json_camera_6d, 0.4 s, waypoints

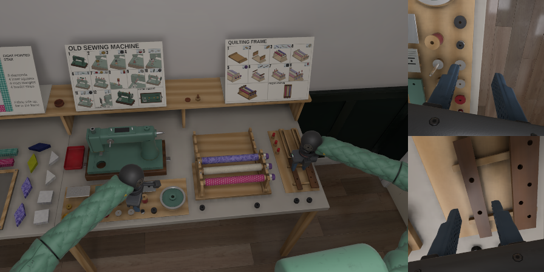R 450 151 1577, -4 62 78, 99 -6 10, 41. L -264 271 1335, -4 62 79, -6 78 -62, 44. Base. Camera 1391, 4 -62 -78
{"right": {"position": [0.450, 0.151, 1.577], "rotation": [-0.111, -0.780, 0.616, 0.993, -0.062, 0.100], "gripper": 0.041}, "left": {"position": [-0.264, 0.271, 1.335], "rotation": [0.997, 0.071, -0.006, -0.060, 0.784, -0.617], "gripper": 0.044}, "base": [0.000, 0.000, 0.000]}

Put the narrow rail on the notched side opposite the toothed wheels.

{"right": {"position": [0.447, 0.186, 1.621], "rotation": [-0.119, -0.783, 0.610, 0.992, -0.071, 0.102], "gripper": 0.036}, "left": {"position": [-0.264, 0.271, 1.335], "rotation": [0.997, 0.071, -0.006, -0.060, 0.784, -0.618], "gripper": 0.045}, "base": [0.000, 0.000, 0.000]}
